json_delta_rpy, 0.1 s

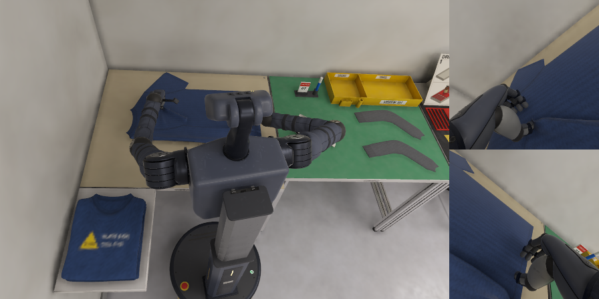R 557 -294 31, 17 -3 -98, 97 -18 17, 31, tips 15 24 125, 21 69 125, 4 70 125, -13 70 122, -28 72 109. L 743 184 26, 17 -3 -98, -97 18 -17, 30, tips 15 -24 124, 21 -69 125, 4 -70 125, -13 -70 122, -28 -72 109. Base. Camera -456 216 1338, 54 -19 -82, -21 -97 9

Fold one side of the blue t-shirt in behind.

{"right": {"position": {"x": -2.7, "y": -1.3, "z": 7.8}}, "left": {"position": {"x": 2.9, "y": -1.4, "z": -0.2}}}
